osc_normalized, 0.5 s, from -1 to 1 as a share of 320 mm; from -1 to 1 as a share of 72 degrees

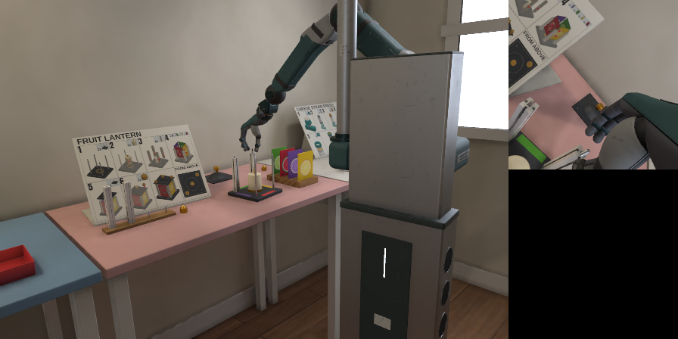R 24 631 165, 1 2 -100, -5 100 2, 34, tips 15 22 124, 21 71 126, 4 71 125. Base. Camera -1032 -374 437, 71 67 -24, 68 -74 -4

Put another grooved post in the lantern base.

[-0.054, 0.020, 0.096, -0.009, 0.012, 0.007, 0.28, 0.000, 0.000, 0.000, 0.000, 0.000, 0.000, 0.000, 0.000, 0.000, 0.000, 0.000, 0.000]
